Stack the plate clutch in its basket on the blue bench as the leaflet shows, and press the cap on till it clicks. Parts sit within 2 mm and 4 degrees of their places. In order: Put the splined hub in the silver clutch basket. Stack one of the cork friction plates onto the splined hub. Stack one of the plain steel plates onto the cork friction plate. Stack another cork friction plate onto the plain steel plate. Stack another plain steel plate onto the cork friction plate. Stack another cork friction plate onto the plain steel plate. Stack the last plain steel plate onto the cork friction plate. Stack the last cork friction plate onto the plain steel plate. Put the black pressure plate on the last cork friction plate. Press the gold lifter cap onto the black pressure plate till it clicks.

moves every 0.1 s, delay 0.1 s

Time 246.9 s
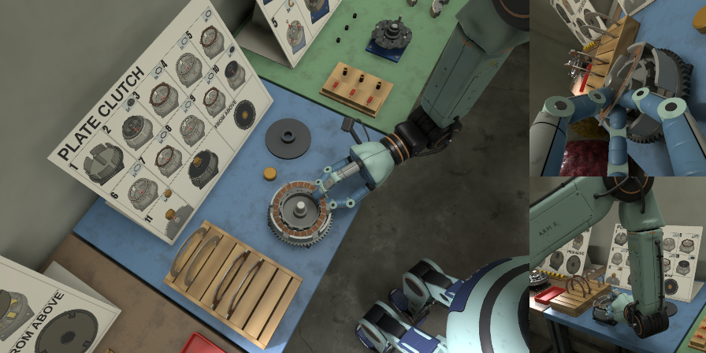C565 R517666316414526455523597513006t500487647i508505645m491506646e570563336

R503500502m501500500
R504500503
R505500503
R505500503
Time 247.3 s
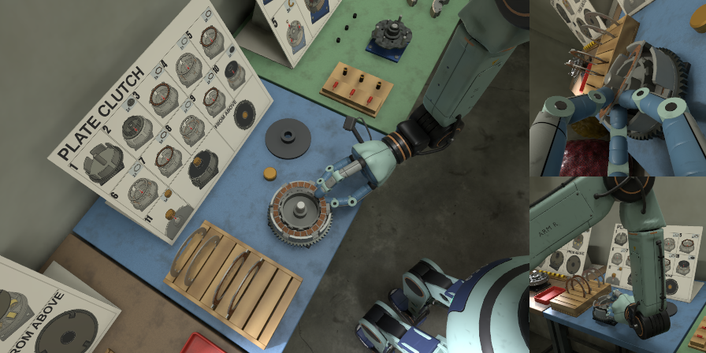C565 R519666317414526455523597513006t500487647i508505645m491506646e572563336

R505500503
R506500503t500499500m499500500
R506500503i502501500m498500500
R506500504t500500499i503501501
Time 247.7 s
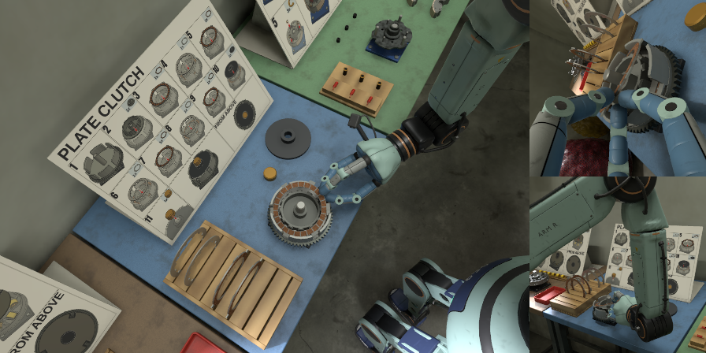C565 R522666318414526455523597513006t500487647i508505645m491506646e574563337

R505499503
R504499502i502501501
R503500502m499500501
R502500502
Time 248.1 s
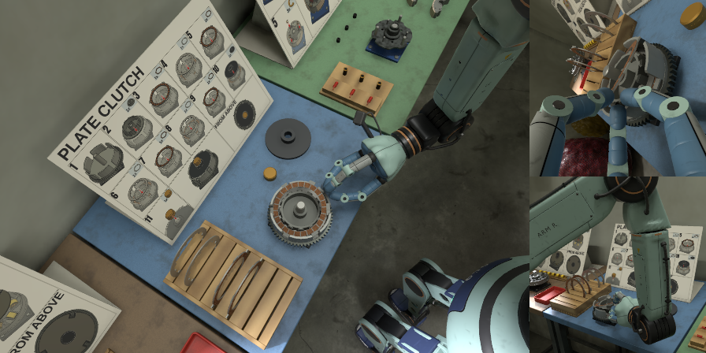C565 R524665319414526455523597513009t500487646i510506646m490506646e576563338

hold
hold
hold
R500498500501500498500t500498500i502501500m499501499
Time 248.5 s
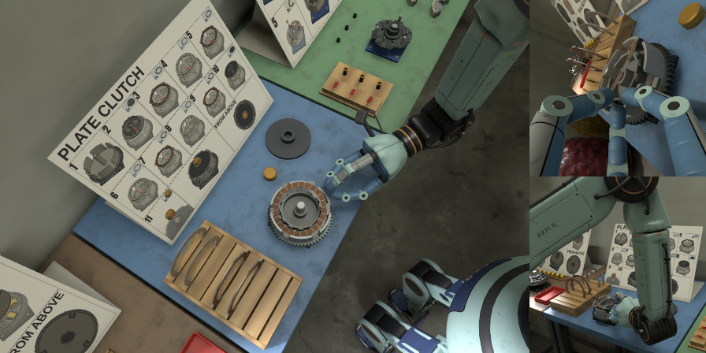C565 R524665320414526455523597513009t500487646i511506646m489506647e576563338

R499496499502500496500
R498493499503499494500m499501500
R498491499504499492500
R498490498505499491500
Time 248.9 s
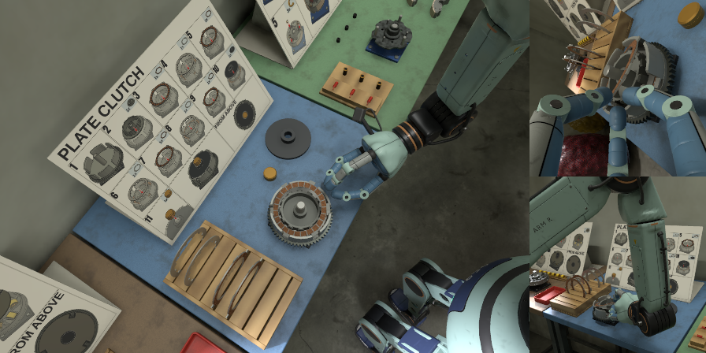C565 R524663320417535456531594517013t500485646i512507646m488507646e575555333

R496489498505500491500
R495491497505500491500
R493494496505500492500
R492497495504500494500
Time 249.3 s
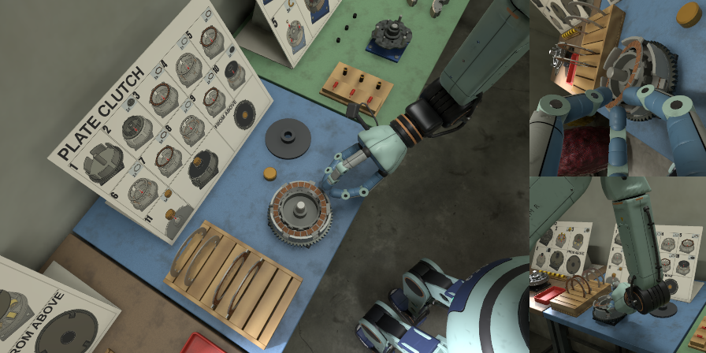C565 R521660318423549459543587523013t500485646i512507646m488507647e574544324

R491498495503499495500
R491499495502499495500
R492500495502500495500
R495504497502500497500
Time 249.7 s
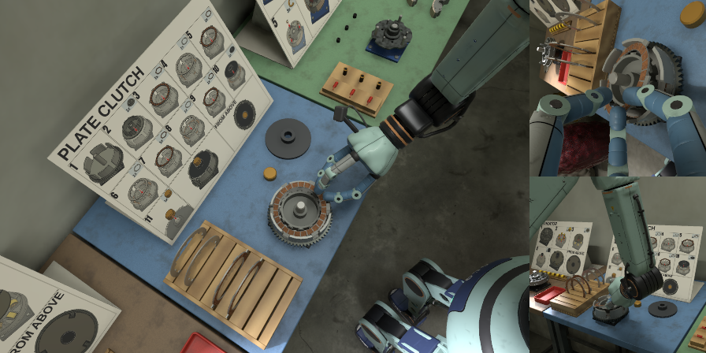C565 R518659316427556460549583527013t500485646i512507646m488507647e571541319

R498508499
R500511501
R500511501
R500509501
